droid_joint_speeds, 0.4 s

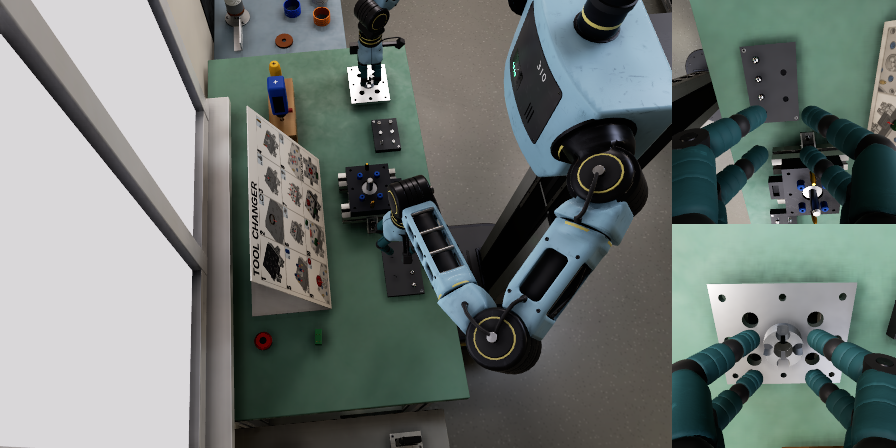R joints 56 76 -104 97 72 -44 -62, 340 -416 904, 0 1 -100, -1 100 1, 35, tips 19 -26 131, 19 26 131, -19 26 131, -19 -26 131. L joints 56 50 -88 124 -122 82 71, 333 144 1017, 0 0 -100, 100 -8 0, 26, tips 19 21 131, 19 -21 131, -19 -21 131, -19 21 131. Torso joints 917. Base. Camera 482 577 2106, -1 -41 -91, -100 8 -2

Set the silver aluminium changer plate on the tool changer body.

[-0.07, -0.11, -0.01, -0.14, 0.01, 0.09, 0.00, 0.68, 0.000, 0.000, 0.000, 0.000, 0.000, 0.000, 0.000, 0.000, 0.000, 0.000, 0.000, 0.000, 0.00, 0.00, 0.00, 0.00, 0.00, 0.00, 0.00, 0.76, 0.000, 0.000, 0.000, 0.000, 0.000, 0.000, 0.000, 0.000, 0.000, 0.000, 0.000, 0.000, 0.000, 0.000, 0.000, 0.000]
